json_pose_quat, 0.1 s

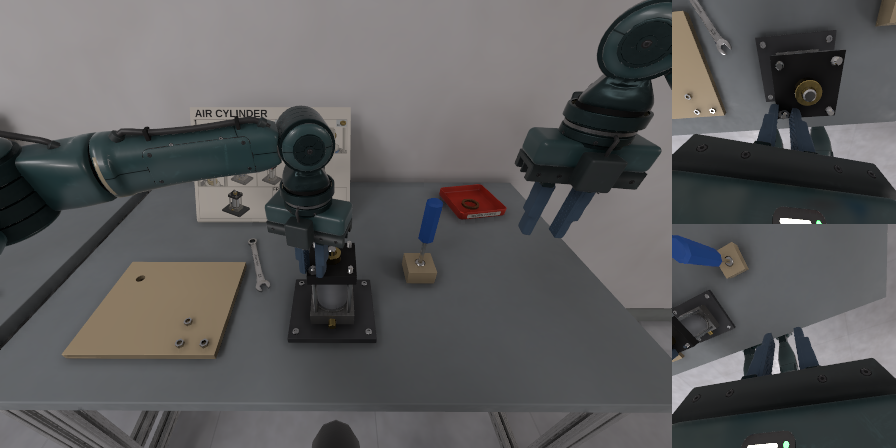R 419 -274 257, 0 0 -100, -17 -99 0, 28. L 440 37 157, 0 0 -100, -31 -95 0, 17. Base. Head 0 38. Camera 116 0 496, 79 0 -62, 0 -100 0
{"right": {"position": [0.419, -0.274, 0.257], "rotation": [0.000, -0.996, 0.086, 0.000], "gripper": 0.028}, "left": {"position": [0.440, 0.037, 0.157], "rotation": [0.000, 0.988, -0.156, -0.002], "gripper": 0.017}, "base": [0.000, 0.000, 0.000], "head": [0.000, 0.663]}

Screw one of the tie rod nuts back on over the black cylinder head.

{"right": {"position": [0.419, -0.274, 0.256]}, "left": {"position": [0.440, 0.036, 0.156], "gripper": 0.024}, "head": [0.002, 0.661]}
